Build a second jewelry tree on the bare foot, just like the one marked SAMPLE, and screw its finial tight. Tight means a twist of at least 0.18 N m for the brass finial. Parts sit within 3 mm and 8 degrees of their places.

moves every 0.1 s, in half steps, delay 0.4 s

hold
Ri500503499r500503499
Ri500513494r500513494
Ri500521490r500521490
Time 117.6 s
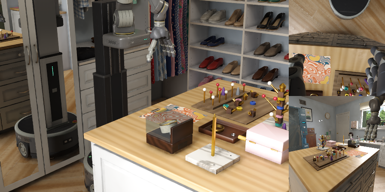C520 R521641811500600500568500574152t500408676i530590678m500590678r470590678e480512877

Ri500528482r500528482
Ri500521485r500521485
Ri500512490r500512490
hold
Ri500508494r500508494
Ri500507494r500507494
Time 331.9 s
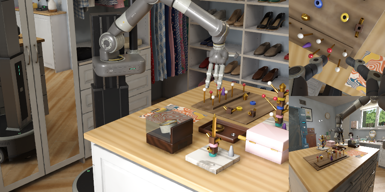C520 R605663764510598515464518408043t500465676i530622659m500532678r470625657e516554793

R582538513488466480500
R582538513490466482500
R582544513490468482500
R582550513490468482500
R572554510490472482500
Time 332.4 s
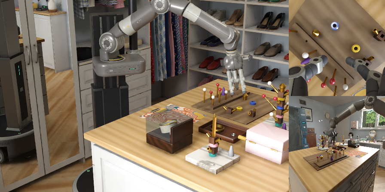C520 R628673768522597511498511401043t500465676i530622659m500532678r470625657e527567792

R554556506492478484500
R530546504496486490500
R512532502498492494500
R502514500
hold
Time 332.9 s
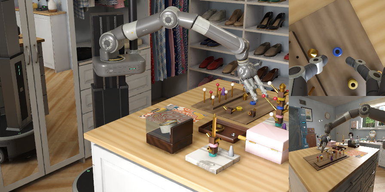C520 R648686771532594511526502404043t500465676i530622659m500532678r470625657e537586789

hold
R500500500
R500502500
R500508500
R500516500
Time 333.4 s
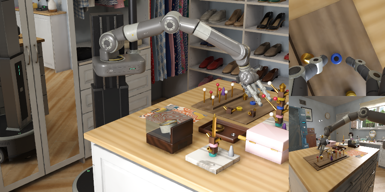C520 R649691771534593511530500405043t500465676i530622659m500532678r470625657e537589789

R500522500
R500524500
R498520500
R498514500t500504500i500503498m500496500
R500510500t500505500
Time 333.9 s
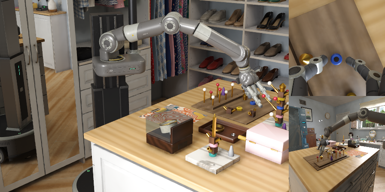C520 R649695771534593511530500405043t500465676i530622659m500532678r470625657e538591788

R500506500m500496500
Rt500505500m500496500
Rt500505500m500496500
Rt500505500m500496500
Rt500505500m500496500
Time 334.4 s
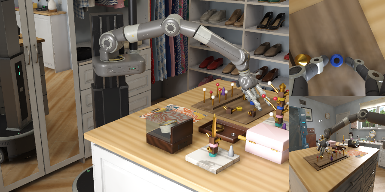C520 R649697772534593511530501405038t500468676i530624657m500529678r470625657e539593788

Rt500506499m500496500
Rm500496500
Rt500506499m500499500
R500504496t500504499i500499501m500497499r500499501
R500494496t500506498i500494505m500492497r500494505
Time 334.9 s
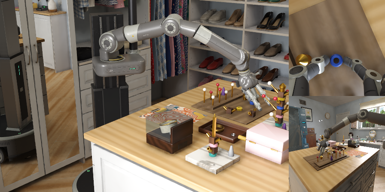C520 R649697772534593512530501405030t500470676i530625657m500524678r470625657e539593788

R500480496t500508498i500493506m500489497r500493506
R500464500t500506498i500492506m500492497r500493506
R498458502t500504499i500492506m500495499r500492506
R498474500t500503499i500492506m500496499r500492506
R500492500i500493505r500495504
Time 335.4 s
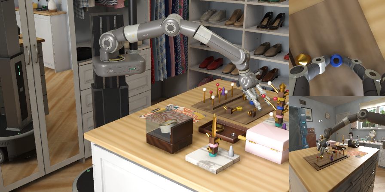C520 R649696771534593511530501405027t500472676i530620660m500522678r470620661e538592788

Ri500494504r500496503
Ri500497502r500499500
R498496502r500502498
R494488510500498500500r500501499
R488478522500494500500i500501500r500499501
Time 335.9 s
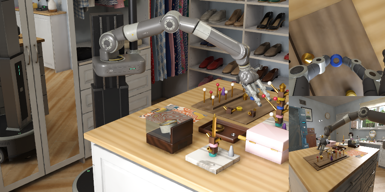C520 R649690771534593511530500405028t500472676i530609669m500523678r470611668e537589789

R478468542500490500500
R470458560498486502500
R462454574498482502500i500501499r500499500
R459452582500480502500t500504499i500502499m500494498
R457452582500478502500t500505499i500500499m500493498r500499501
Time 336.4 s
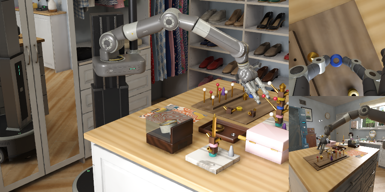C520 R646685778534593513535500406028t500472676i530610669m500523678r470610668e535582790

R457452582500476504500i500498501m500492498r500495503
R457454584500476504500t500506498i500499501m500491497r500492505
R457454584500478504500t500507498i500501499m500490497r500494503
R457454584500476504500i500503498r500494503
R457454584500476502500r500495503
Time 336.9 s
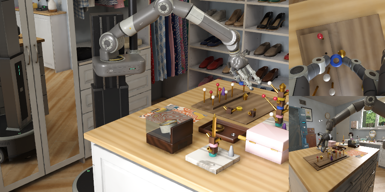C520 R634671801530594518553499415027t500472676i530606671m500522678r470607670e527564797

R457454584500476502500r500494503
R457454584500476504500
R457454586500476504500
R459454584500476504500i500502498r500497501
R457454584500476504500t500506498m500492497
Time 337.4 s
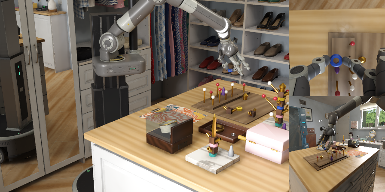C520 R624660821525594522569499428027t500472676i530606672m500522678r470599675e518552804

R457456584500476502500t500507498m500490497
R457456584500478502500
R459454582500480502500
R464458576500482502500t500506498m500492497
R470466562500486502500t500507498m500491497
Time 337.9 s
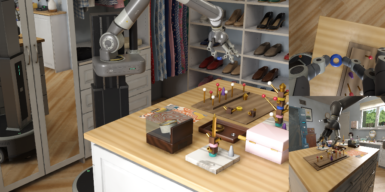C520 R611648845517595526584500445026t500472676i530602674m500522678r470594676e510544811

R478476544500490502500t500506498m500492497
R486486526500494502500t500504499i500508495m500495498r500503499
R494492512t500503499i500510493m500496499r500508496
Ri500511492r500511495
Ri500510493r500510495
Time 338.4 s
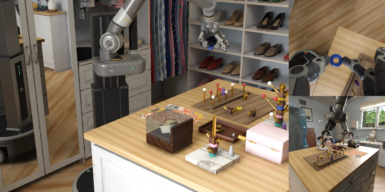C520 R602638863512595528591500458026t500472676i530602674m500522678r470594676e504539817

Rr500507496
hold
Ri500506496r500503498 B496500493
B489500481
B481501467
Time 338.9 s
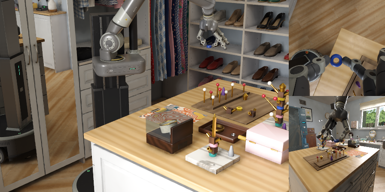C520 R601637865512595528591501459027t500472676i530611668m500523678r470606671e504539818

R498500500 B474501455
B468502446
R500500500 B463502437
B459502431
R500498500 B458503428
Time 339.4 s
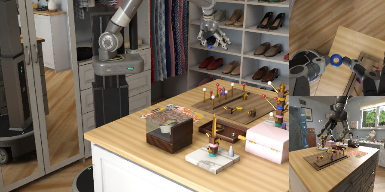C520 R601637856515595526586501449027t500472676i530616665m500523678r470609669e500539820

B458503426
B459503430
B461502435
B465502441
R500500502 B471502449
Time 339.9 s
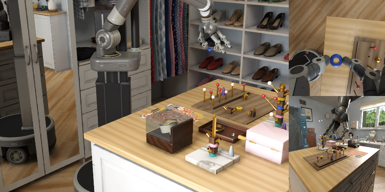C520 R598637836521595522569501428027t500472676i530616665m500523678r470609669e491539829

B478501461
R500500500 B485501475
B493500488
R500500502 B501500493
B511500488
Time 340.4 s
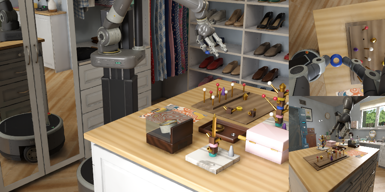C520 R592637824525595517555501416027t500472676i530616665m500523678r470609669e485539838

B521500477
B531499466
R496500494 B540499455
R496500494 B548498448
B554497441
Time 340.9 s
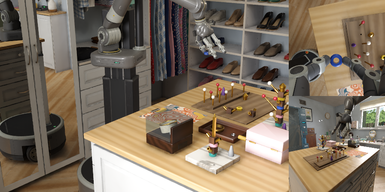C520 R589637816525595516550501414027t500472676i530616665m500523678r470609669e482539834

Ri500499500m500494498 B559497437
B563496434
Ri500498501 B566496430
Ri500495503r500501499 B567496429
R498498500m500495499 B567496429
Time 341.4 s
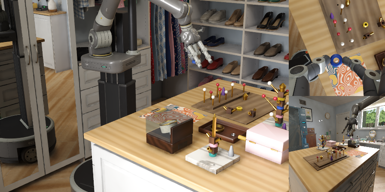C520 R556637758528595510530501404027t500472676i530615665m500523678r470609669e459539803

B565496431
B562496436
B556496441
B550497448
R502498506 B543498457
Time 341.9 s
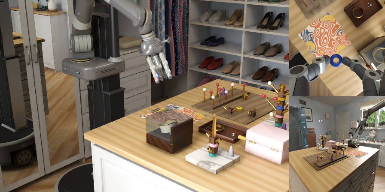C520 R501637701530595502503501400027t500472676i530610668m500523678r470609668e420539771

B534498466
B525499474
R504500502 B515499486
R508500504t500504499i500499501m500494498r500499501
Rt500503499m500495498 B503499502
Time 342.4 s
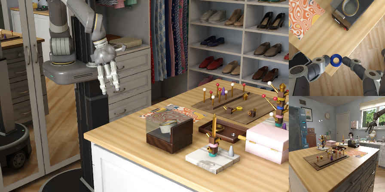C520 R460637675530595497486501401027t500472676i530610668m500523678r470610668e388539756

B507499508
B513499514
Rr500501499 B518500520
B523500527
R504498502 B527500532
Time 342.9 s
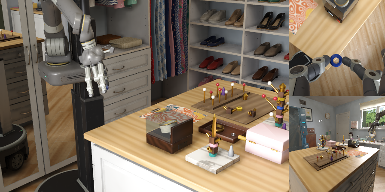C520 R454637672530595496485501401027t500472676i530609669m500522677r470609669e383539753

B532500537
B537501543
B541501548
B545502552
R500500500 B549502556
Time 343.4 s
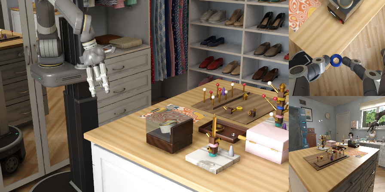C520 R456637671530595499496501400027t500472676i530609669m500522677r470610668e377539745

B553503559
B556504564
R500500500500498500500 B559504567
B563504567
B565505570
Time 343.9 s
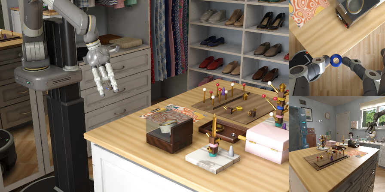C520 R461637672530595505513501401027t500472676i530609669m500522677r470610668e369539730

B567505573
R502500504 B569505573
B571506575
R500500500 B572506577
B573506575
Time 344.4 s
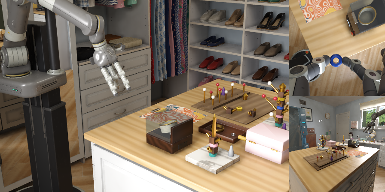C520 R468637675527595513542501409027t500472676i530609669m500522677r470610668e364539706

B573506575
B573506576
B573506576
B573506575
B572506574
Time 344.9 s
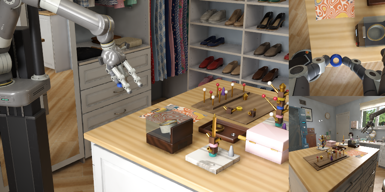C520 R473637680522595521568501426027t500472676i530609669m500522677r470610668e365539679

B571506573
B569505571
B566505569
B564505568
B562505565
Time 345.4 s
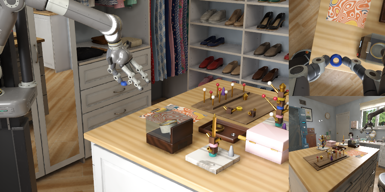C520 R477637686515595526586501449027t500472676i530609669m500522677r470610668e374539653

B559504561
R500500498 B556504556
B553504553
B549503549
B545503544
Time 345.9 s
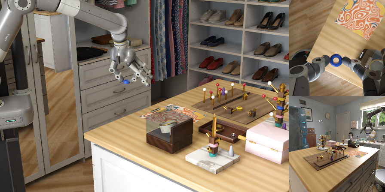C520 R479637692507595529596501473027t500472676i530609669m500522677r470610668e388539633

B541502540
B537502534
B532502529
R500498500 B527501524
B522501518
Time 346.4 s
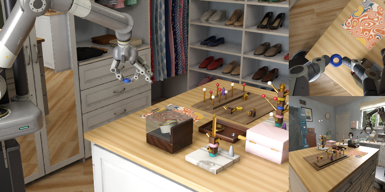C520 R479637697502595530600501491027t500472676i530609669m500522677r470610668e402539621

R502500496500502500500 B518501514
R500500498 B513501510
B508500505
B503500502
B505500505
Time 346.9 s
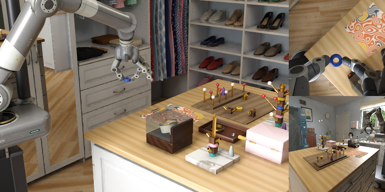C520 R480637699499595530600501501027t500472676i530609669m500522677r470610668e411539616

B514501512
B526501516
B536501516
B544501520
B552501526
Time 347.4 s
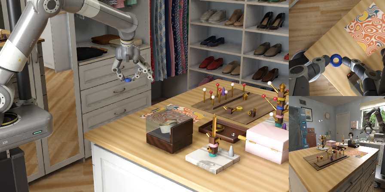C520 R480637699498595530600501504027t500472676i530609669m500522677r470610668e413539614

R498500502 B558501530
B562501533
B565501536
B566501538
B564501538
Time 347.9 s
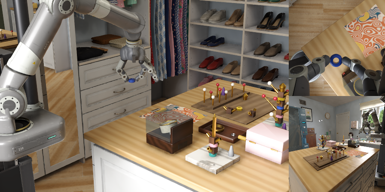C520 R487637694495595530599501514027t500472676i530609669m500522677r470610668e430539602

B562501538
B557501536
B551501532
B543501527
B534500522
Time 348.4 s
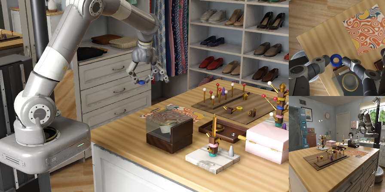C520 R500637687490595529595501530027t500472676i530609669m500522677r470610668e456539588

B524500515
R500500500 B514500510
hold
hold
hold
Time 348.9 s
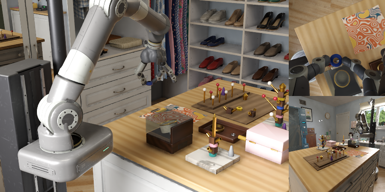C520 R506637684488595528593501537027t500472676i530609669m500522677r470610668e472539581

hold
hold
hold
R510494488
R524492474
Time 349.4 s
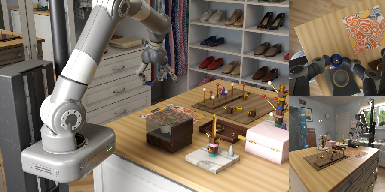C520 R506637684488595528592501538027t500472676i530609669m500522677r470610668e473539581

R542494454502500500500
R556498438502500502500
R566500428502500502500t500504499
R572504422t500505499i500499501m500494498r500498501
R577506420502500502500i500496502m500493498r500495503
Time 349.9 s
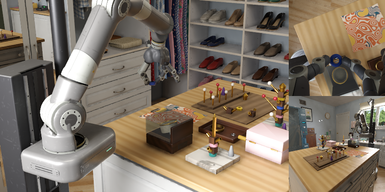C520 R513636677488595528592500538027t500472676i530609669m500522677r470610668e474538578

R575506420502500502500t500506499i500495503m500492498r500493504
R575508420502500502500t500506498i500494503m500491497r500493504
R575508420502500500500t500507498i500493504m500490497r500492504
R575508420502500500500i500493504r500493504
R575510420502502502500i500493503r500494503
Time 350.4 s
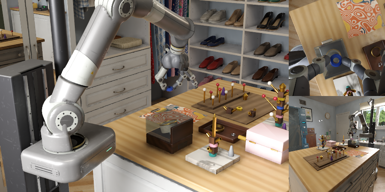C520 R531637658486594530592501538027t500472676i530606671m500522677r470606670e478538568

R575512420r500496502
R574510422502500500500
R570512424i500499501m500491497r500498501
R566514426502500500500m500490497
R554516442
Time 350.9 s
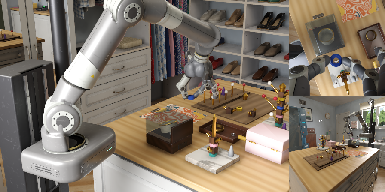C520 R552640636485593533593501538026t500472676i530596676m500522677r470597675e486541560

R538516458i500499500m500491497
R520518478500500500500t500504499i500501499m500494498r500502499
R506518494t500503499i500507497m500496499r500507497
Ri500510495r500510495
Ri500510495r500510495
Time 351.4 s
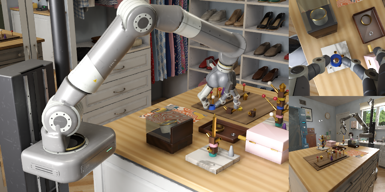C520 R569644618485593534592501538026t500472676i530595676m500522677r470595676e495546554

Ri500507496r500508496
R500500500
Ri500503498r500503498
R500504500
R500506500498500500500
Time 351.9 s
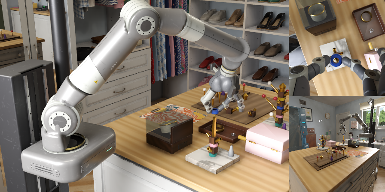C520 R569646618485593534592501538027t500472676i530605671m500522678r470606671e496547554

R500514498
R500520500
R500518500
R500510500
R498508500
